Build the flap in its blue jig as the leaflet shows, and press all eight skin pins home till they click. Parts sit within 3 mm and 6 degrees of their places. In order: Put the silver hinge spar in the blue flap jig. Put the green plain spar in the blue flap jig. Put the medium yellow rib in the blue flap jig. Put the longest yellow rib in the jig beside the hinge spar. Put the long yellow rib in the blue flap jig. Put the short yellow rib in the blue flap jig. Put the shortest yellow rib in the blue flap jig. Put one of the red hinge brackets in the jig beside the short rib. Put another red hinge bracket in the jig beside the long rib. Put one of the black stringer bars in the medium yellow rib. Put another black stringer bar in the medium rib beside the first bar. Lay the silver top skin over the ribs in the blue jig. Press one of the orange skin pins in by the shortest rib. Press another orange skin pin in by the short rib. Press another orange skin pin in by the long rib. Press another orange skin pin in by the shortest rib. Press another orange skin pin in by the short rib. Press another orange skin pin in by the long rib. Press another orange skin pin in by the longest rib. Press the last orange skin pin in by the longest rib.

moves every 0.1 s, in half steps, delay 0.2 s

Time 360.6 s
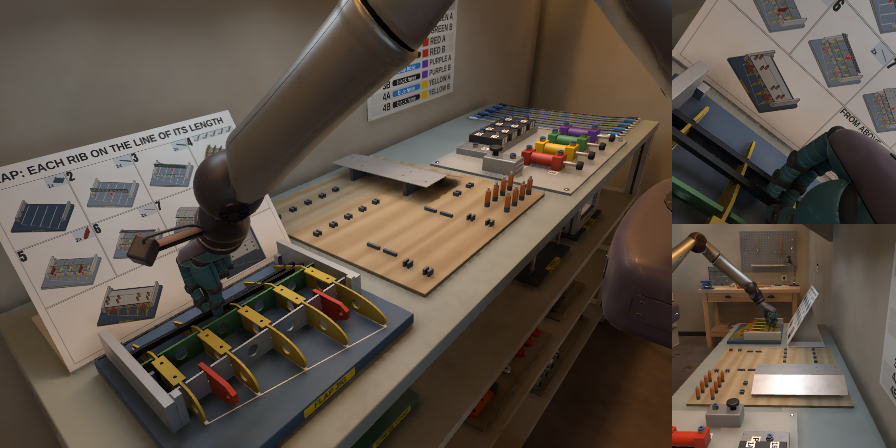C528 R450598376507600501428505569001t515539625i524555626m506556626r490542556l478541551e532486338

R504502500
R504502500
R502502500
hold
hold
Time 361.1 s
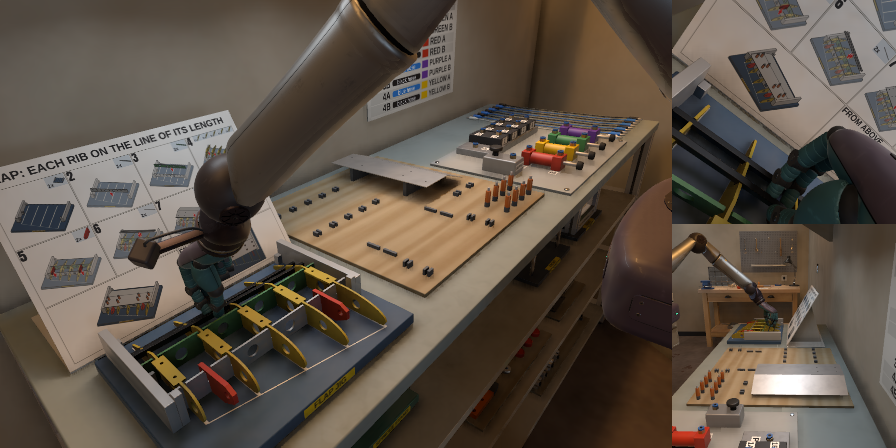C528 R450599376507600501428505569001t515539624i524555625m506556625r490542556l478541551e532487338

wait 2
R504500500
R502500500
R502502500t501508498i499495499m500496498
Rt500503499i500498499m500498499
Rt500499500i500501500m500501500
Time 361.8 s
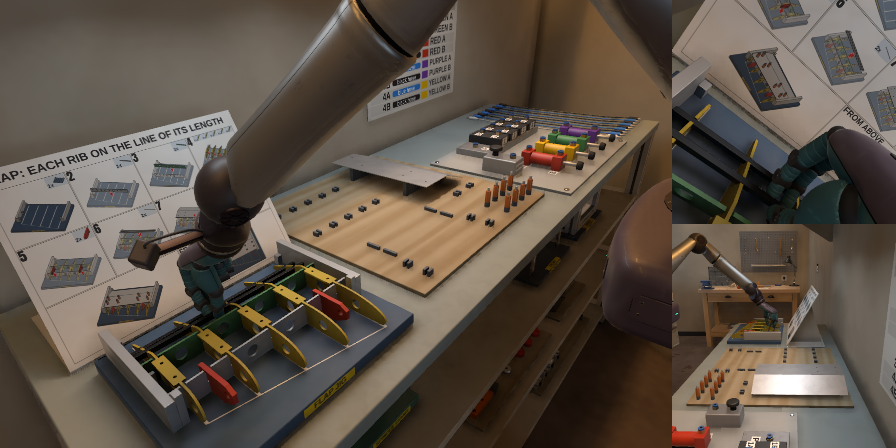C528 R450599376507600501428505569001t515539624i524555625m506556625r490542556l478541551e532487338

Rt500497500i500503500m500503500
Rt500497500i500504500m500504500
hold
Rt500498500i500501500r500499502l500499501
Rr500499504l500499503
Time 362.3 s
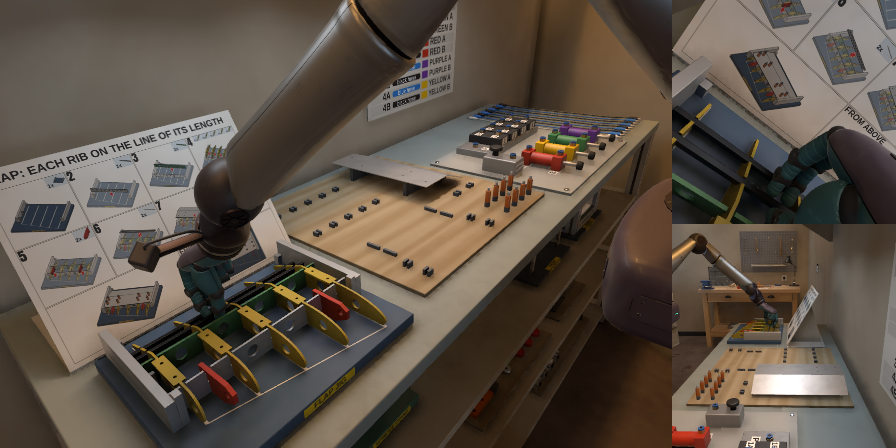C528 R450599376507600501428505569008t514536624i524558625m506559625r490542556l478541551e532488338

Rt501499500i500501500l501497504
Ri500501500r500499506l501499505
hold
Rr500499505l500500502
Rr500500502l500500502
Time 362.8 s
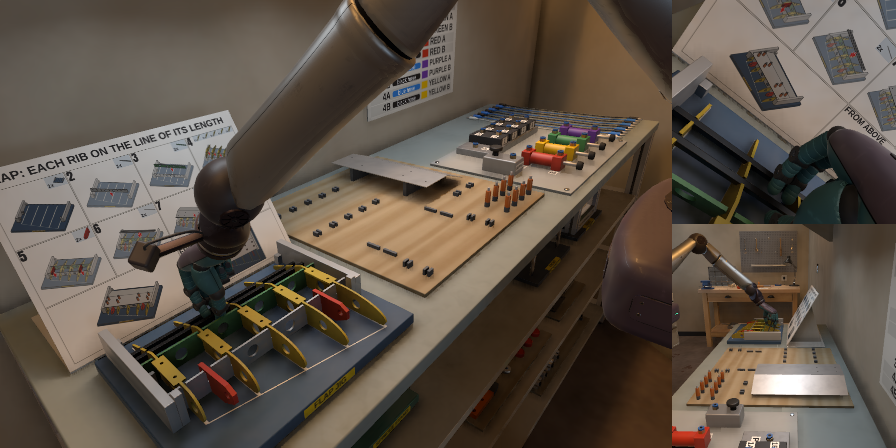C528 R450599376507600501428505569011t515534624i524560625m506560626r490541560l479539555e532488338

Rr500500502
Rl500500502
Rt500499500
R504494502
R504490502i500501500m500501500
R504484500
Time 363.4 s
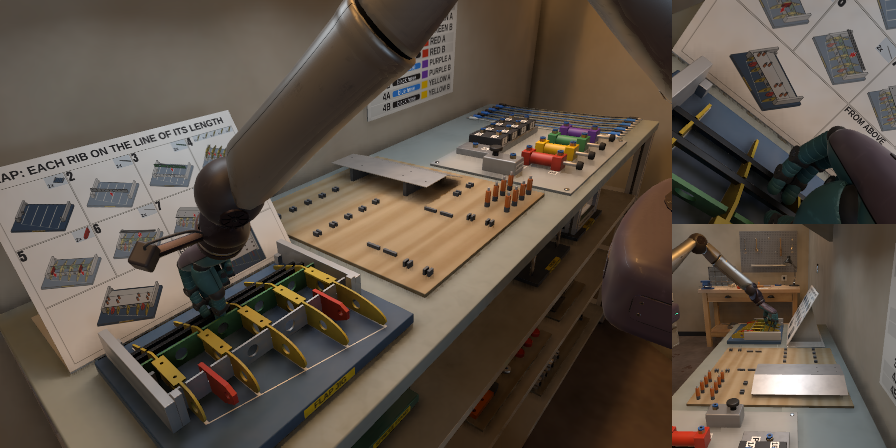C528 R450599376507600501428505569012t515533624i524560625m506560626r490540566l479539560e532488338

R504480500
R502472498
R502466498
R502458500
R504452502
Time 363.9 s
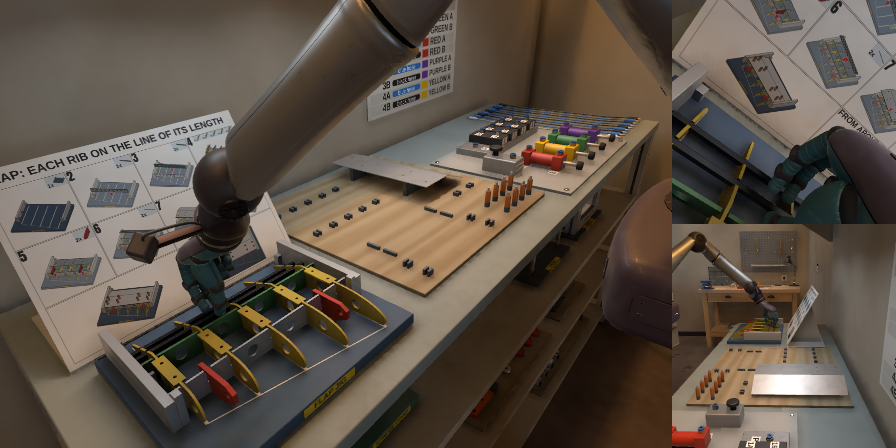C528 R450596376507600501428505569013t515533624i524561625m506561626r490540566l479539560e533486338

R504450504
R504452504
R504456506
R506464506
hold
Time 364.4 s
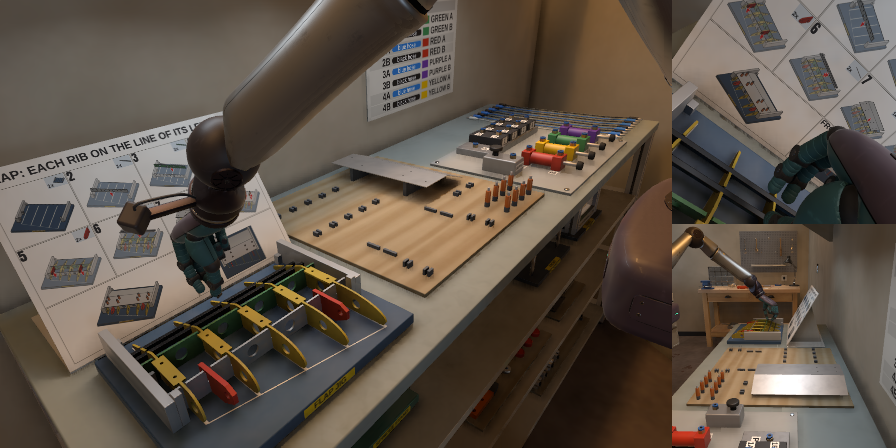C528 R450588377507600501428505569013t515533624i524561625m506561626r490540566l479539560e536481339

hold
R504494502
hold
hold
hold
R513490515500494496500
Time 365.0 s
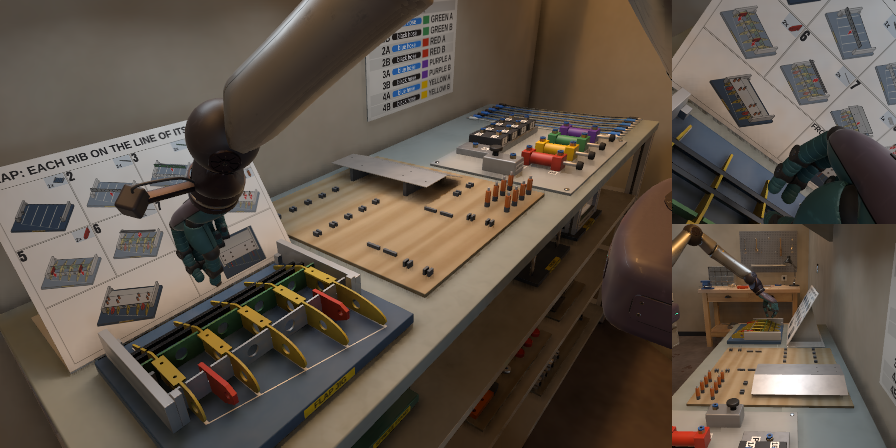C528 R451584377507600501428505569013t515533624i524561625m506561626r490540566l479539560e538478340

R526482533500488490500
R543472558501482482500
R558468575501476474500t500499500i500501500m500501500
R562466587501470470500
R563470593500468466500
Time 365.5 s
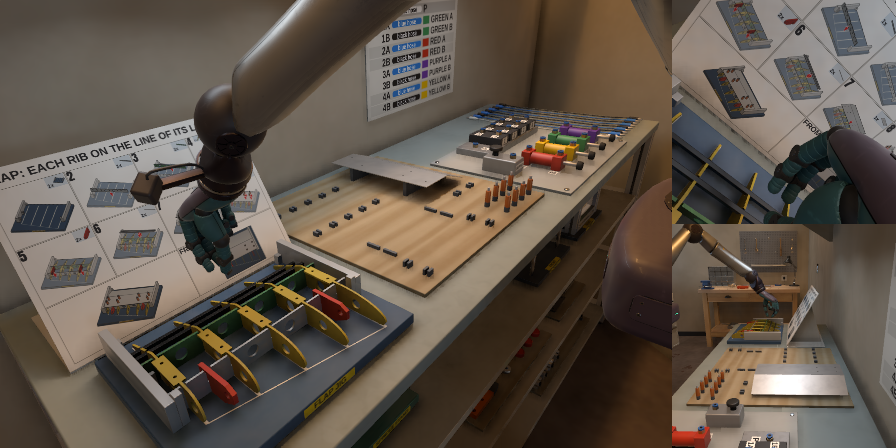C528 R455582383513599502424509565013t515533624i524561625m506561626r490540566l479539560e539476345

R559478597500466466500
R553486598500466466500
R549494598498466466500
R545502598498466464500
R543506600500466464500
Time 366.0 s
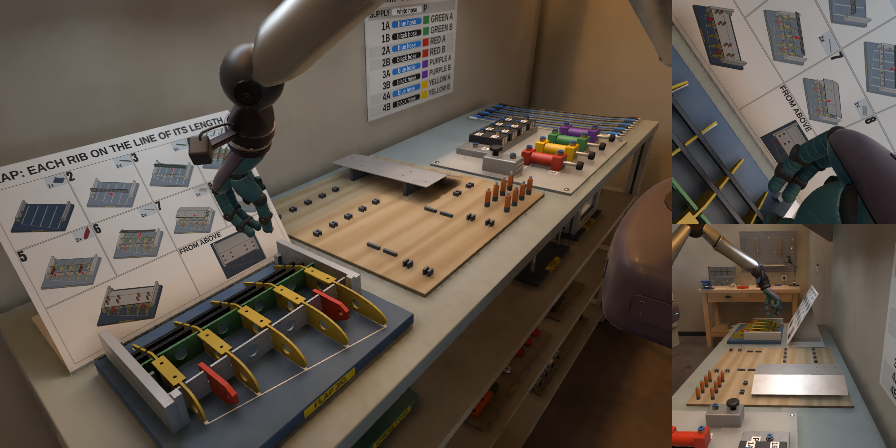C528 R466577399532595507417525549015t515532624i524562625m506562626r490540566l479539560e544471363

R543508602500466464500
R543510600500466466500
R543510598500466466500t500499500m500501500
R543512596500466466500
R541512596500466464500
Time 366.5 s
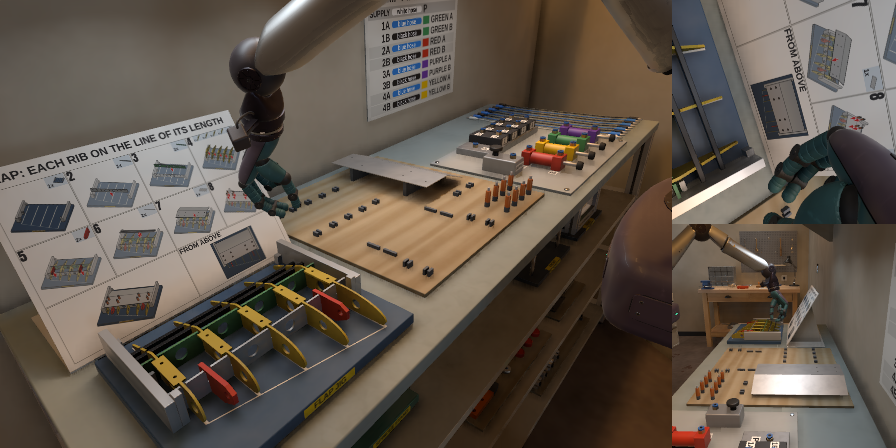C528 R476578421553583517416547528015t515532624i524562625m506562626r490540566l479539560e543475377

R543512596500466464500
R545512594500466464500i500501500
R547510594500468466500
R547508594500468466500
R545508594500466466500
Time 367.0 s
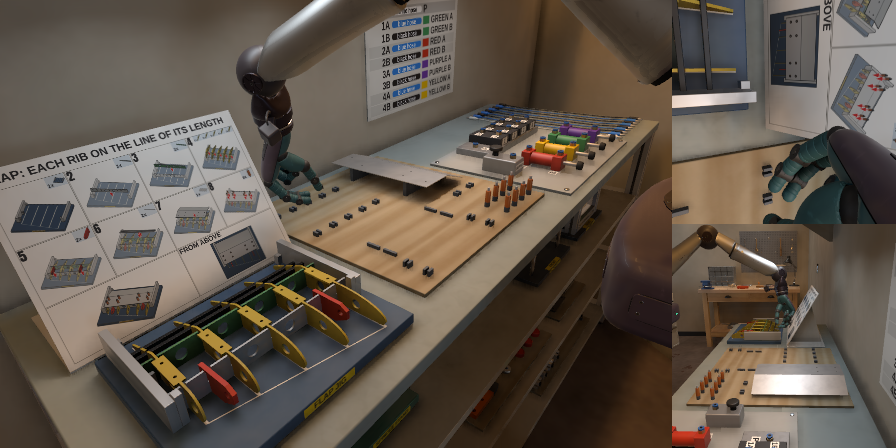C528 R483580438565571529424565511017t515531624i524562625m506563626r490540566l479539560e541484388

R545508596502466464500
R543510596502466464500
R545512596502466464500t500499500
R545516596500466466500
R547522596500466466500
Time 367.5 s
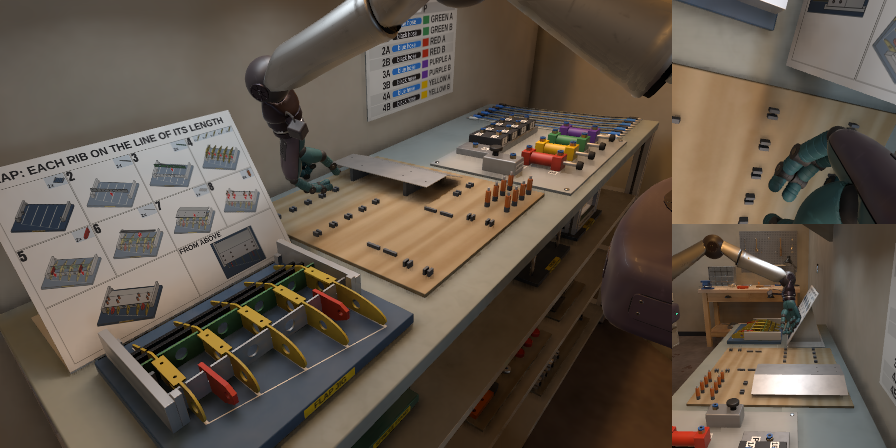C528 R493582459571553546443582495017t515531624i524563625m506563626r490540566l479539560e539494396

R547532598501470470500
R549542598501472472500
R549550602501476474500
R549554600501476476500
R547552596501478478500
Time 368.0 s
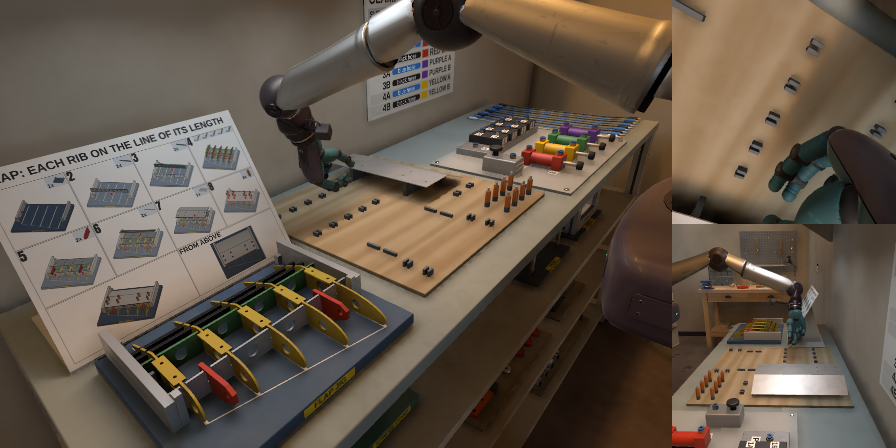C528 R501587478570538561464592485018t515530624i524563625m506563626r490540566l479539560e538507403

R544548588501480480500
R538538572501484484500
R529530553501488488500
R520518531
R511508515
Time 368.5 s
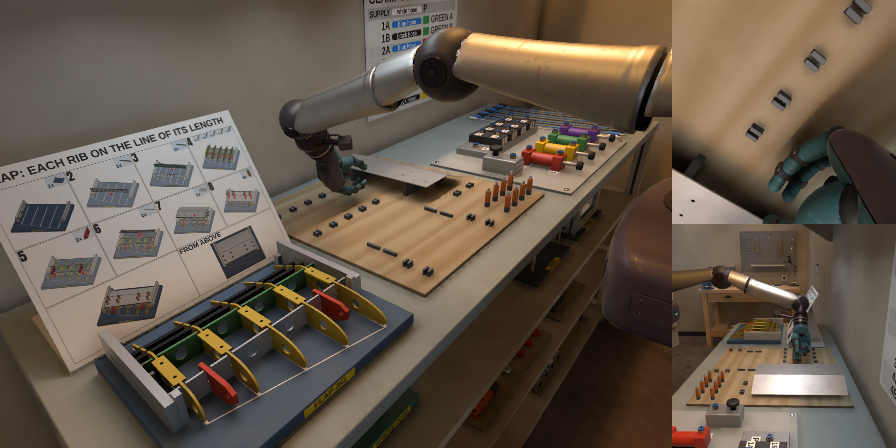C528 R509595495566529569478596481018t515530624i524563625m506563626r490540566l479539560e540525411

R506502506500498498500
hold
hold
hold
R508500504
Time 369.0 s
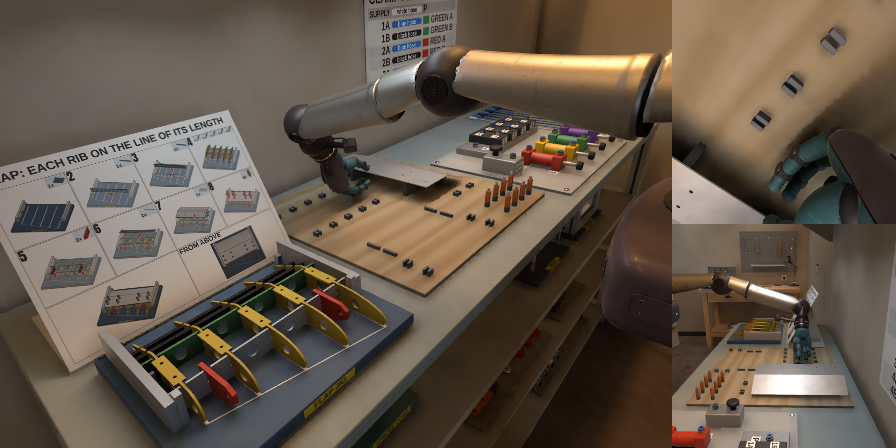C528 R511598499565526572482597481018t515530624i524563625m506563626r490540566l479539560e541531413

R512502509
R521506517
R529508523500500498500
R533508526
R535506528
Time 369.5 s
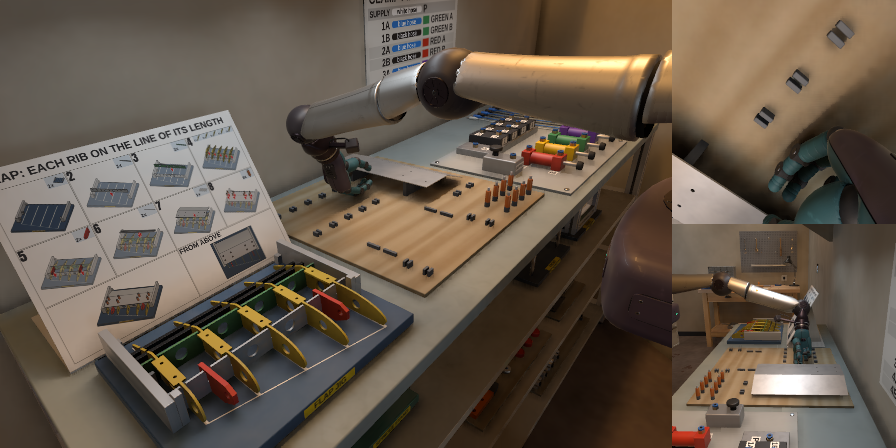C528 R512598501565526571482597481018t515530624i524563625m506563626r490540566l479539560e541532413

R534504530
R534502532m500501500
R534500532
R532500530
R527500525m500502500
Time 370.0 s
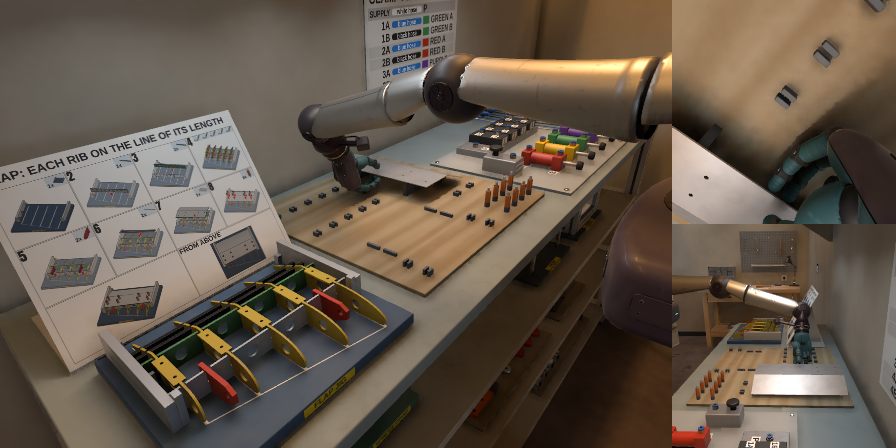C528 R518599507565526571483597480018t515530624i524563625m506562625r490540566l479539560e544534416

R523500517
hold
Rm500502500
R508502502
Rm501502500
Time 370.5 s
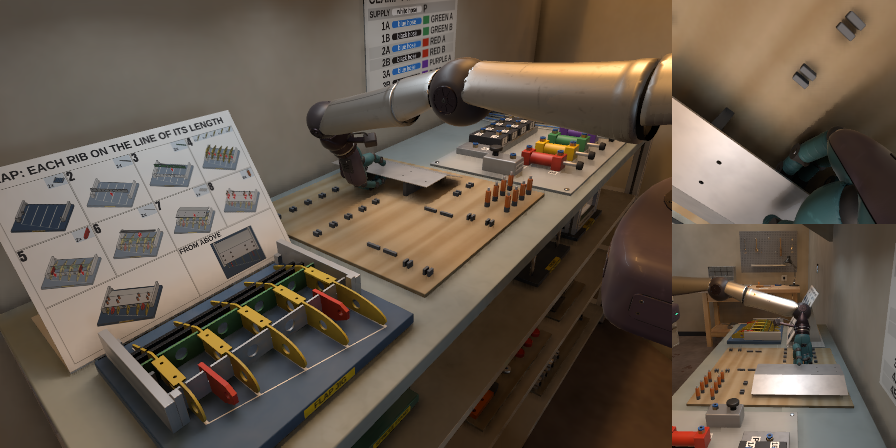C528 R522599511565526571483597480018t515530624i524563625m506563625r490540566l479539560e547536418

hold
hold
R508502498t500501500
R510500498502502498500t501505499i499498500m500499500r500500499l500500499
Rt501510497i499496499m499497499r500500497l500500498
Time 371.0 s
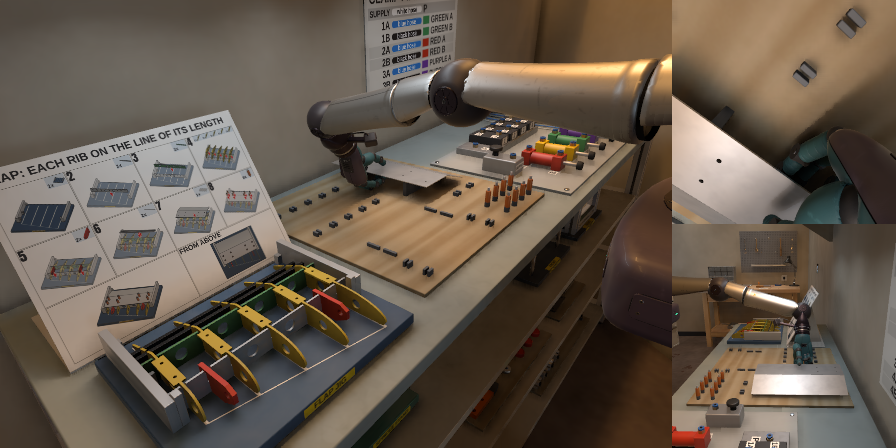C528 R522599511565526571482596480018t515530624i524563625m507563625r490540566l479539560e547536418

Rt501515496i499493498m499494498l501500497
Rt501512496m500494498r500500497l501501497
R504498498500500498500i500496499m500496499r500500497
Rt501507498i500497500m500497500r500500497l500500498
Rr500500497l500500498
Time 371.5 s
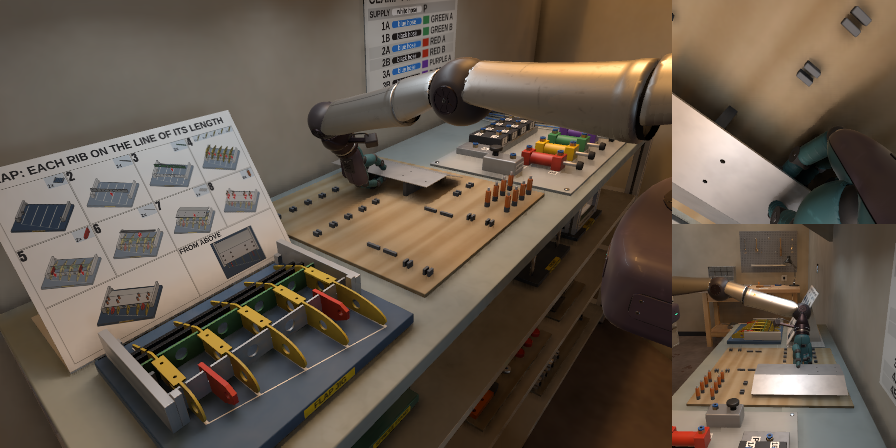C528 R523599511566525571483597481000t516542622i523557623m506557623r490540563l479539557e547536419

Rt501507498i499497499m500498499r500500497l500500498
Rt501508497i499496499m500497499l500501498
Rr499501498l500501498
Rr499501498l500501498
Rt501509497m500497499
Rr500501499l500501499
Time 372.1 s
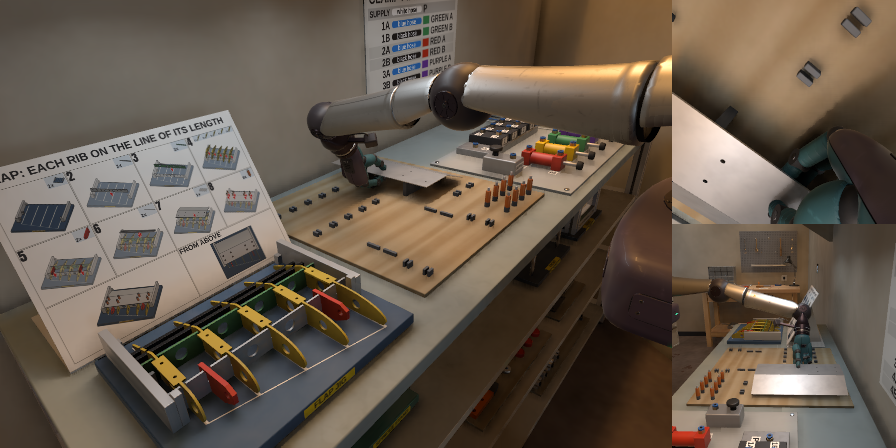C528 R523599511566525571484597481000t516542622i523555624m506555623r490541557l479541552e547537418

hold
R504498498502500500500i500496499r500502499
R504496498504500498500t501510497m499496499
R504492498508500494500
R504488498510500492500i499495498
R504484498511500489500t501510496i499494497m500494497
R504482500511500489500i499493498
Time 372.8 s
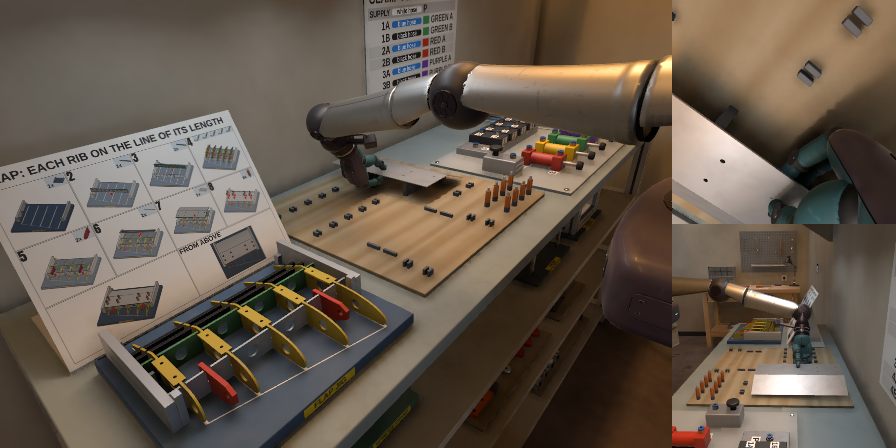C528 R523599511566522571486597483000t516543623i523555625m506555624r490543556l478542551e547537418

R504484500511500489500
R504486500510500492500
R506490498510500494500
R506490498
hold
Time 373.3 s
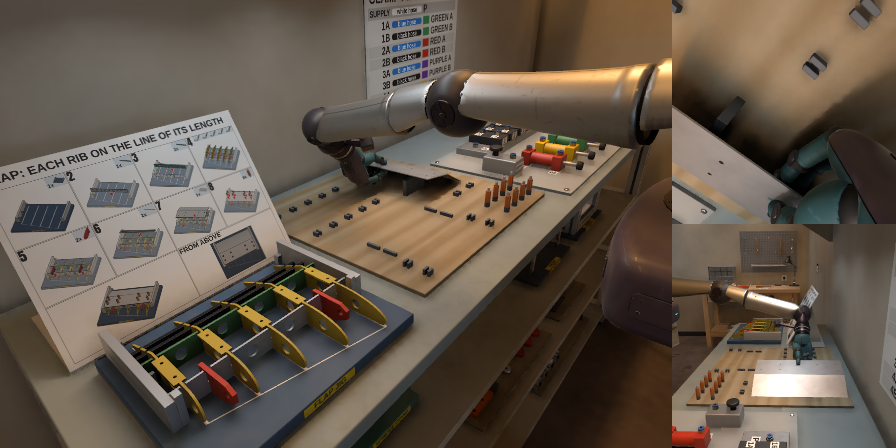C528 R523596512568513573492599490000t516543623i524555625m506555624r490543556l478542551e545540417

R504494498502500498500
hold
hold
hold
hold
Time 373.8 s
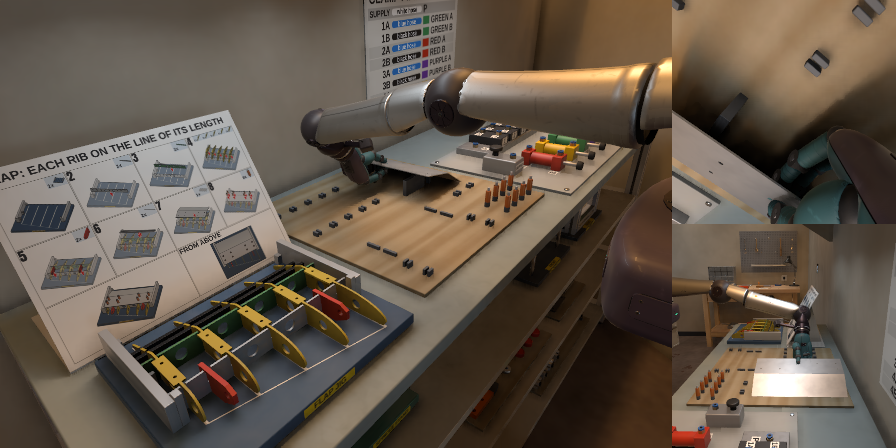C528 R523595512568510573494600492000t516543623i524555625m506555624r490543556l478542551e545539416

hold
hold
R506498496
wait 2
Rm500496498
hold
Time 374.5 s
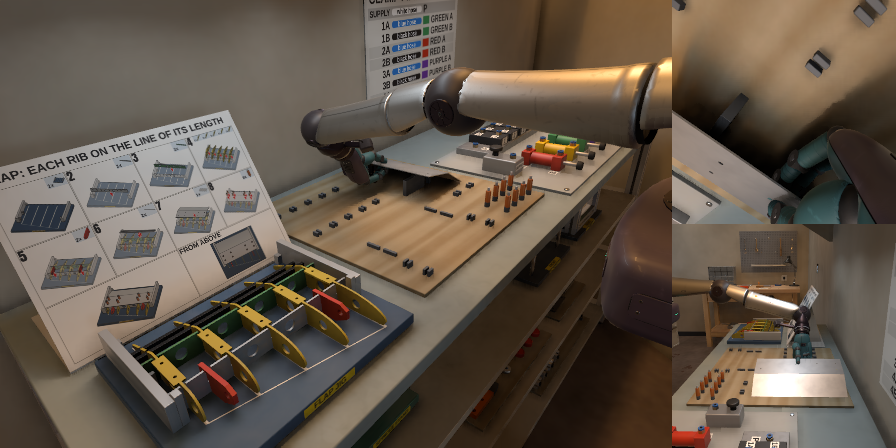C528 R523595511568510573494600492000t516543623i524555625m506555624r490543556l478542551e545538416

hold
R504492498502498500500
R506488500504498498500
R506480504504500496500
R508476506506500494500
R508472508506500494500
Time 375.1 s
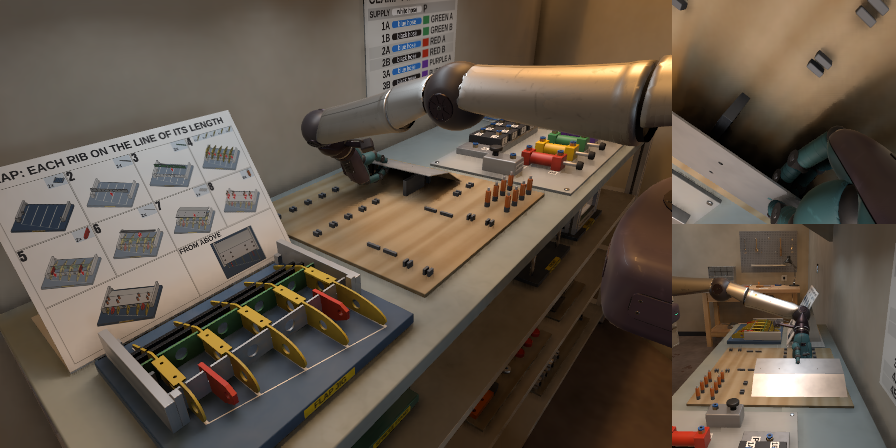C528 R523595511568509573494600492000t516543623i524555625m506555624r490543556l478542551e544536416

R510468507508500494500
R510466506508500494500
R510468504508500494500
R510466504
R508466504
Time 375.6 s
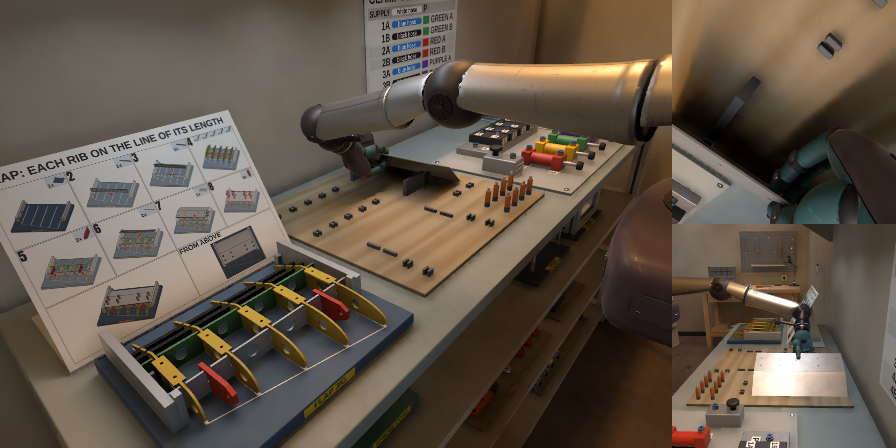C528 R524589513568504573498600497000t516542623i524555625m506555624r490543556l478542551e544536416

R508464502504500498500
R506468500
R506468500
R504470500
R504474500
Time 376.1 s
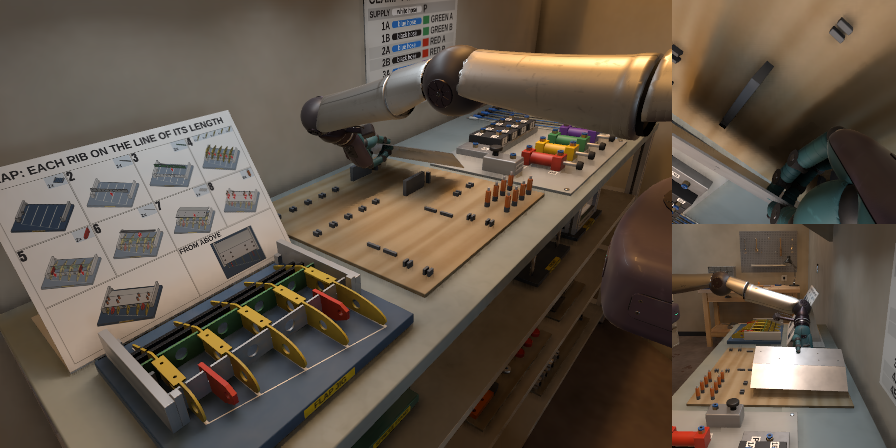C528 R526583514568500573501600499000t516542623i524555625m506556624r490543556l478542551e544530416

R504480500
R504488498t502512496i498493497
R504492498502500498500
hold
hold
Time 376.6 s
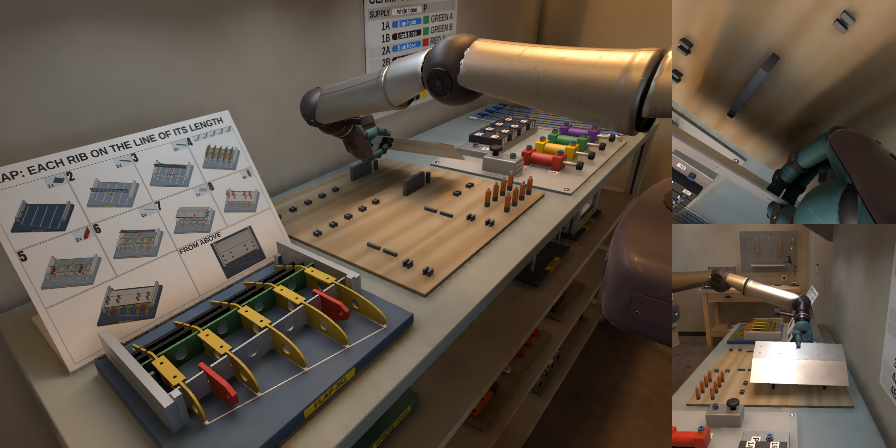C528 R526579514568500573501600500000t516542623i523555625m506556624r490543556l478542551e544527415

hold
R504498498
hold
hold
R506492492500498500500
R507484484500496500500
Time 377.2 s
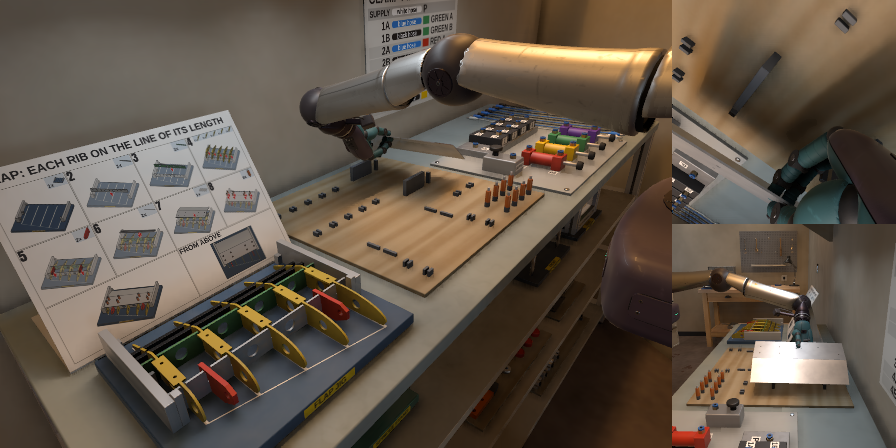C528 R526579514568499573502600500000t516542623i523555625m506556624r490543556l478542551e543527415

R509474474500494500500
R510466465500492500500
R512462459500490500500e501402470
R512458455498490500500e504402468
R514460453498488500500e508406466
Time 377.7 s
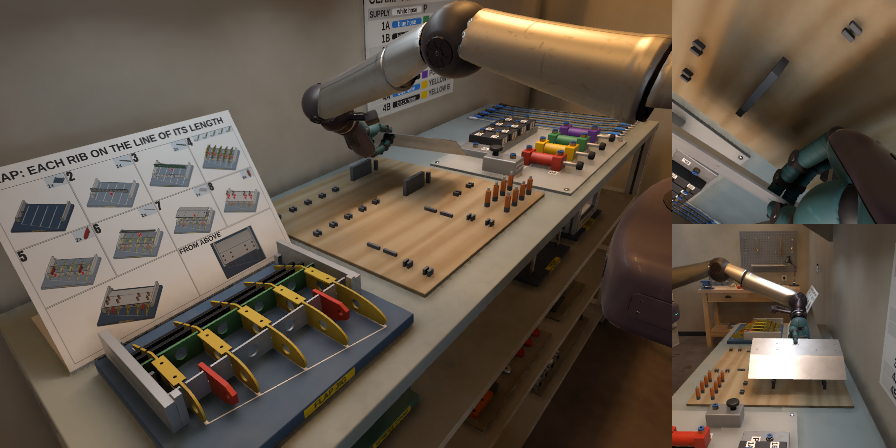C528 R526575511565499576502600500000t516542623i523555625m506556624r490543556l478542551e542517412

R512464449498486500500e506410458
R511472441498480502500e508408450
R511478433498474502500
R508484425498468502500
R508488422496466500500
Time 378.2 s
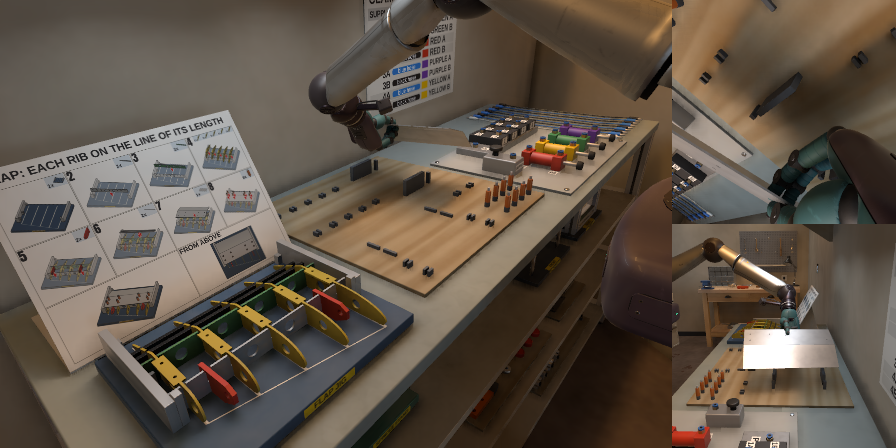C528 R528569502557500582501600499000t516542623i523555625m506556624r490543556l478542551e543498405

R508490420496466500500
R510492421496466500500
R510494421496466500500
R510494421496466500500
R510494421496466500500t502512495m500496499
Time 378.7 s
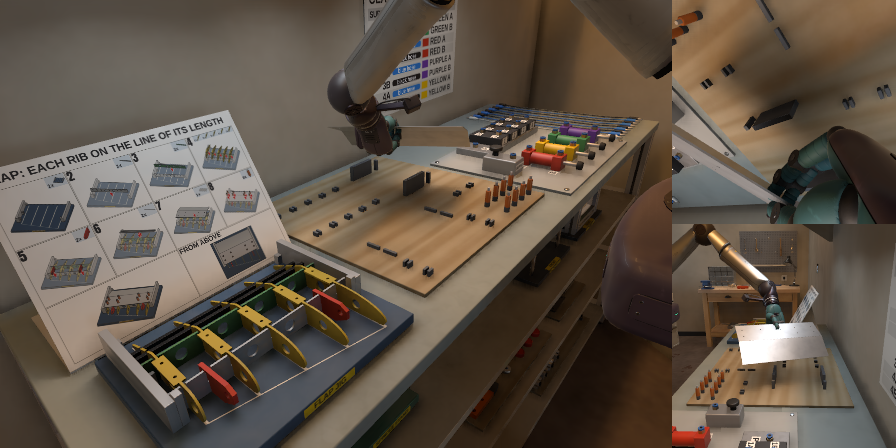C528 R528567487537502593501600497000t516542623i523555625m506556624r490543556l478542551e546480392

R508492422496466500500
R510494421496466502500
R510494423498466502500
R510494421498466502500
R508492424498464500500
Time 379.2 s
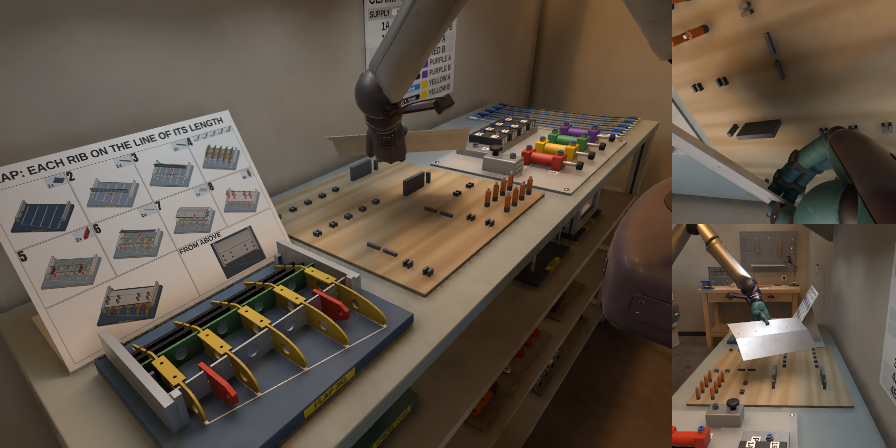C528 R528566474517505598502600495000t516542623i523555625m507556624r490543556l478542551e550469379

R508492422496464500500
R506494424496464500500
R506496424496466500500
R506496424496466500500
R500496424496466500500
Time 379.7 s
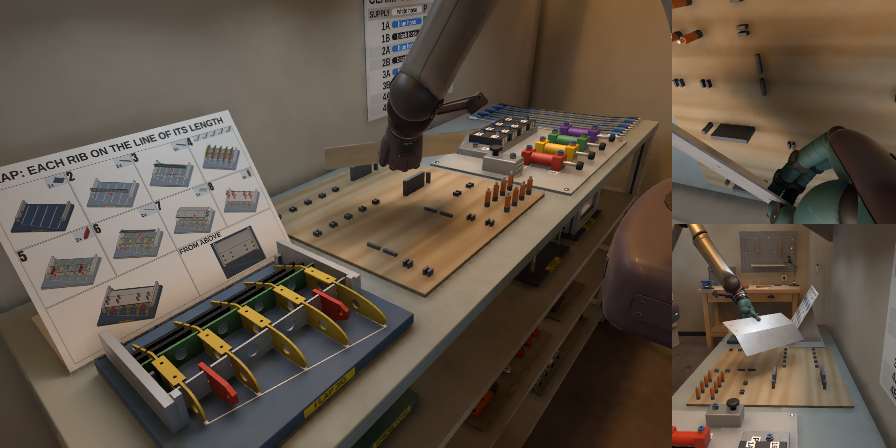C528 R528565458490507599503600493000t516542623i523555625m507556624r490543556l478542551e556461368

R490496424498466502500
R478496423498466502500
R466496420498466502500
R458496418498466500500
R452494416498468500500
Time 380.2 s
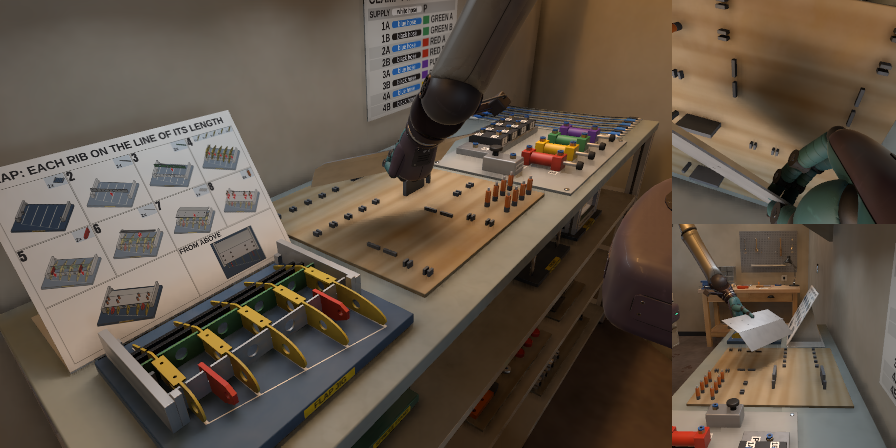C528 R525565443468509594504600491000t516542623i523555625m507556624r490543556l478542551e564455363

R450496418498468500500
R452496418496468502500
R454498416496466502500
R454496416496466502500
R452496416498468502500
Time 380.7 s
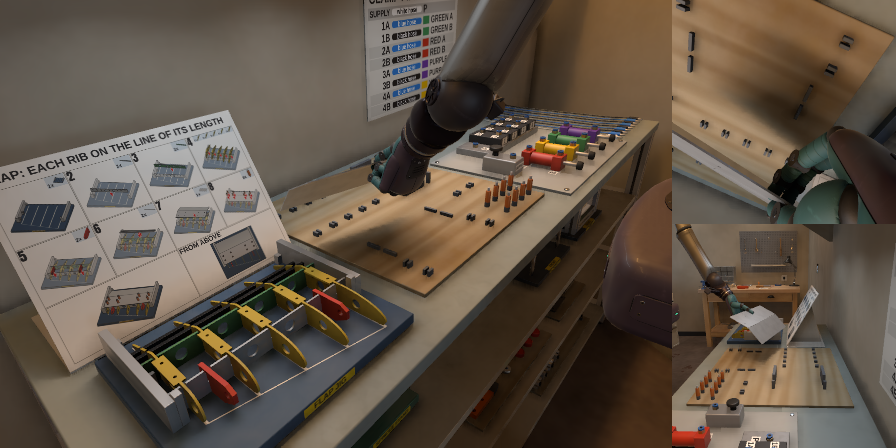C528 R514564426448511585506599490000t516542623i523555625m507556624r490543556l478542551e569453360

R448496416498470500500
R444498421498478500500
R440498423498484500500
R436498425
R432498425500494502500
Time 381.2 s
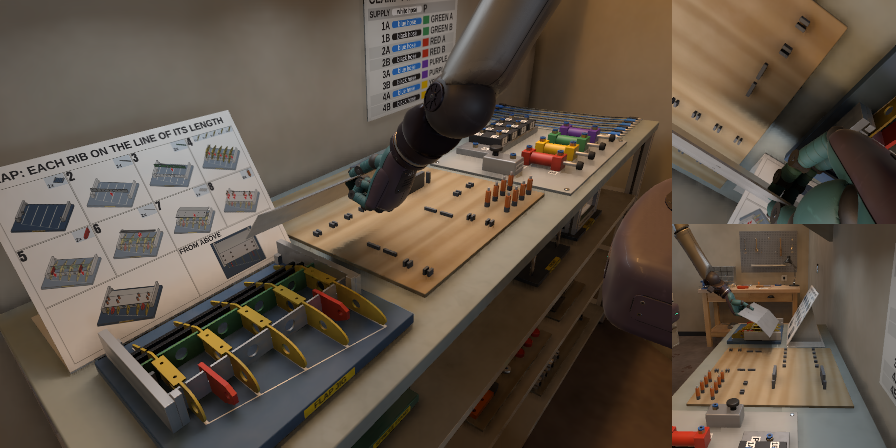C528 R503564410433513573507599490000t516542623i523555625m507556624r490543556l478542551e571452357

R432496427
R434496427500496502500
R434498427500496502500
R434498427
R434500427500496502500
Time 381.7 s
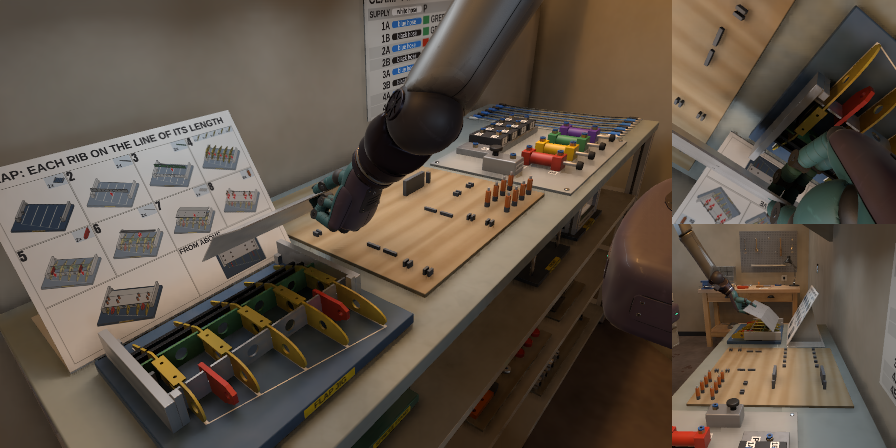C528 R489564396430513570507599490000t516542623i523555625m507556624r490543556l478542551e566454351

R434502425
R438504429500496500500
R443506435
R449510442
R456514452
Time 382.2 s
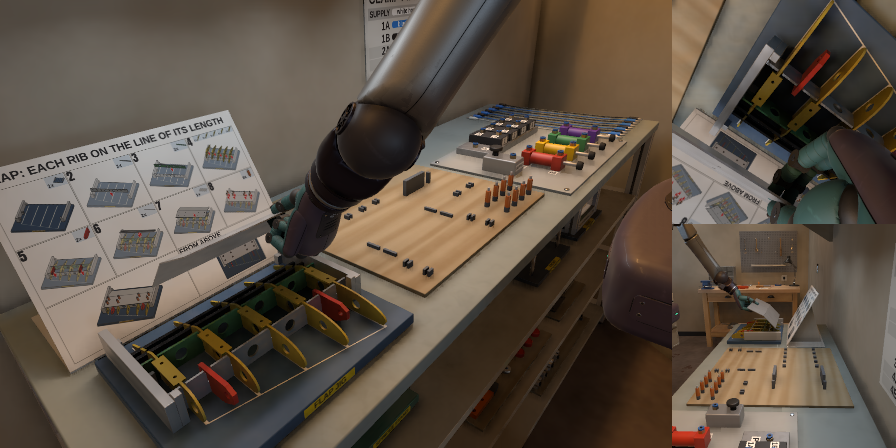C528 R477565383429512569507599490000t516542623i523555625m507556624r490543556l478542551e559458346

R462514460
R468514466
R477512473
R483508481
R491504488
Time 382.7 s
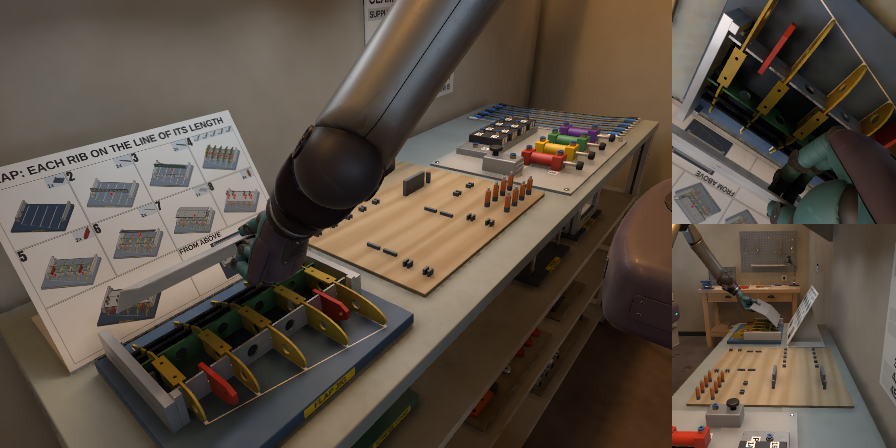C528 R468568374428513569508599490000t516542623i523555625m507556624r490543556l478542551e553463344

Ri499494498m499495498
hold
hold
hold
hold
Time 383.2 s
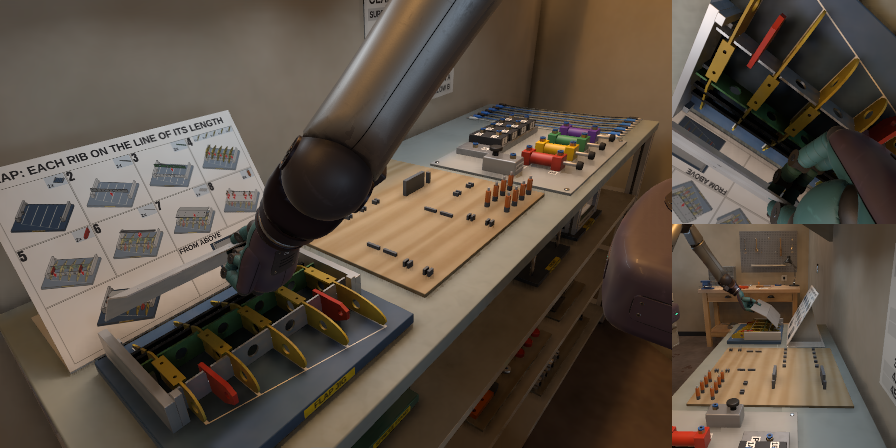C528 R465569371428513569508599490000t516543623i523555625m506556624r490543556l478542551e551465343

R502498502
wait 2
R502500502
R502502502
R502504504
R502506504
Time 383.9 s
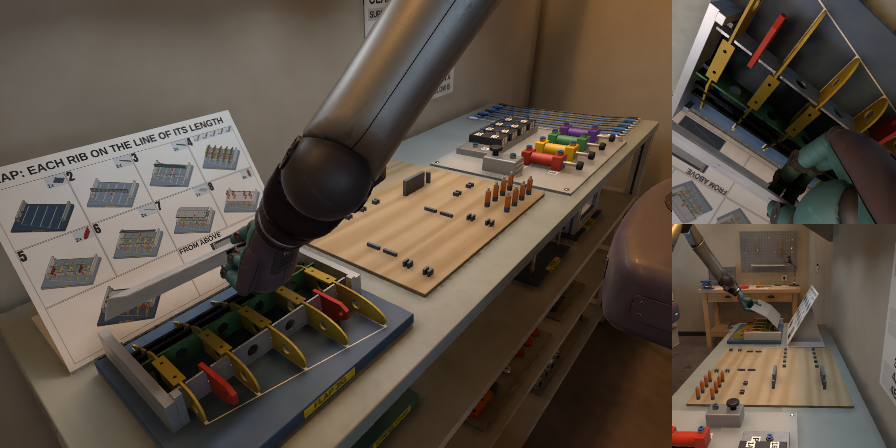C528 R465569371428513568508599490000t516543623i523555625m506556624r490543556l478542551e551465343

R502508504e496508490
R504510502500498502500e493508488
R504510502e493508488
R506510502
R504508502
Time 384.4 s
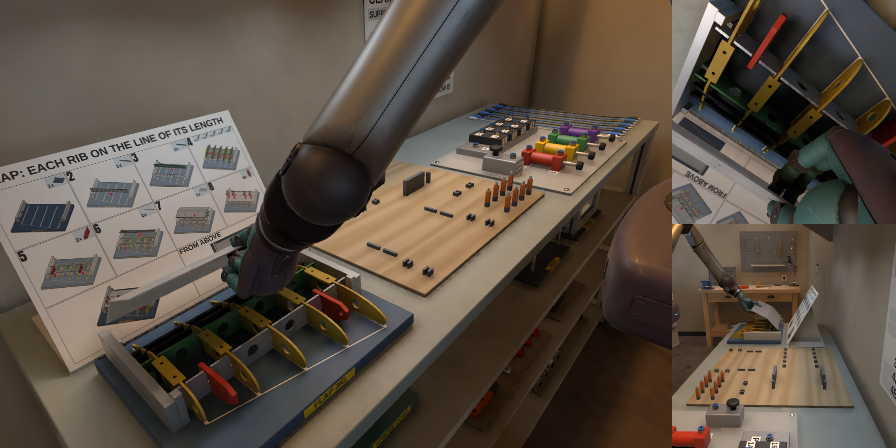C528 R465571372428513568507599489000t516543623i523555625m506556624r490543556l478542551e550466342

R504506502
R504504502
R504504502
R504504502
hold
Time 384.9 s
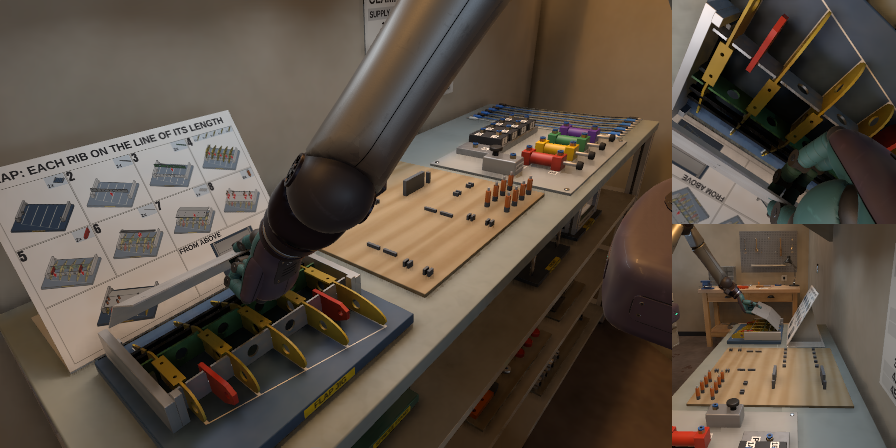C528 R465573372428512568507599489000t516543623i523555625m506556624r490543556l478542551e549467341

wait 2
R502498500
hold
R502498500
Rt500512495i499493497
hold
R504498500
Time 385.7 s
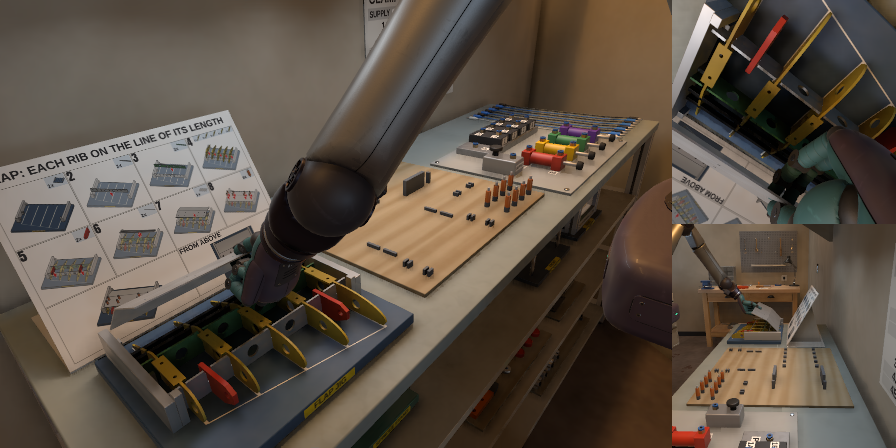C528 R465574373428512568507599489000t516543623i523555625m506556624r490543556l478542551e548467341

R504500500
R504504500
R502506498
R502508500502500500500
R502508500
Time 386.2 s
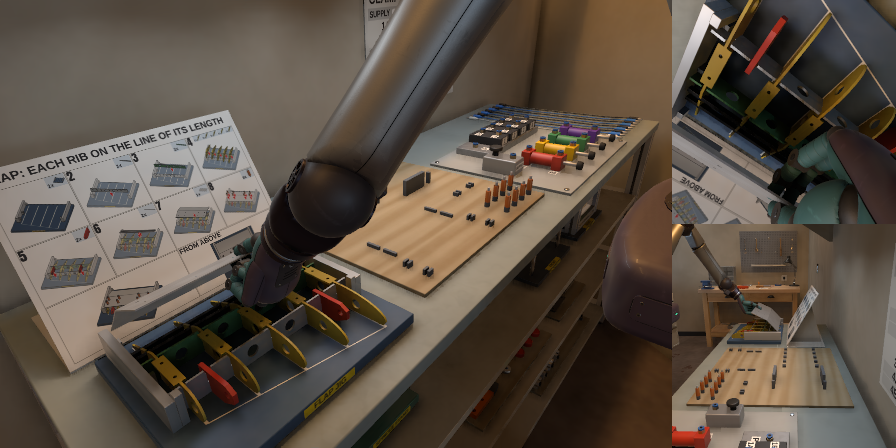C528 R465574372427512568507599489000t516543623i523555625m506556624r490543556l478542551e548467341

R504510500
R504510498
R504512498502500498500
R504512498
R504514498
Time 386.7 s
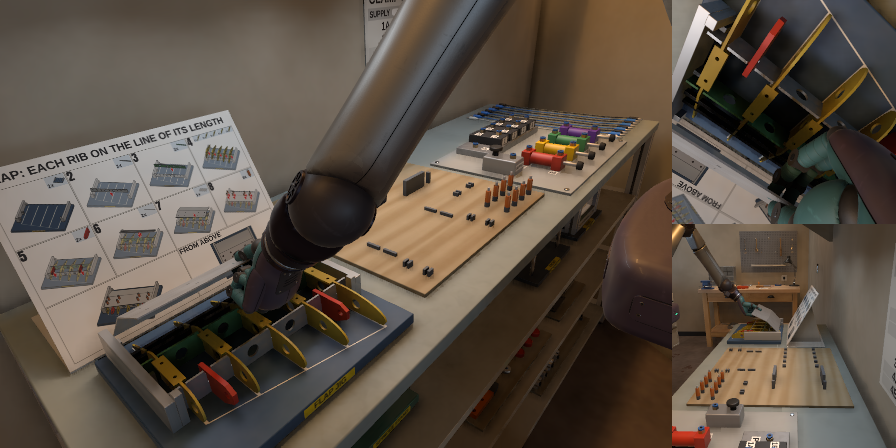C528 R465576372428512568507599490000t516543623i523555625m506556624r490543556l478542551e547469340

R502514500
R502512500
R502510500
R502510500
hold
